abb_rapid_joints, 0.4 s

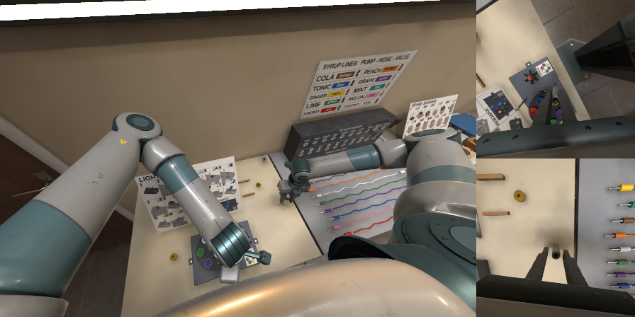R joints 63 63 -108 118 -124 61 -103, 404 -360 55, 0 0 -100, -18 -98 0, 38. L joints 84 -10 -124 138 -120 74 -136, 213 -31 172, 0 0 -100, -94 35 0, 19. Torso joints 939. Base. Camera 130 -25 810, 62 -18 -76, -28 -96 0
T_ROB_R: MoveAbsJ [63.3,63.3,-108.5,118.4,-124.5,60.8,-103.0], vmax, fine, tool0;
T_ROB_R: g_MoveTo 37.6;
T_ROB_L: MoveAbsJ [83.8,-10.1,-123.6,137.8,-119.6,73.8,-136.0], vmax, fine, tool0;
T_ROB_L: g_MoveTo 18.6;
Set_torso [939.2];
Set_base [0.0,0.0,0.0];

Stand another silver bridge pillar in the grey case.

T_ROB_R: MoveAbsJ [62.7,62.9,-108.5,117.7,-125.0,60.3,-102.9], vmax, fine, tool0;
T_ROB_L: MoveAbsJ [83.6,-10.2,-123.8,137.8,-119.9,73.9,-135.9], vmax, fine, tool0;
T_ROB_L: g_MoveTo 8.8;
Set_base [0.2,0.0,0.0];
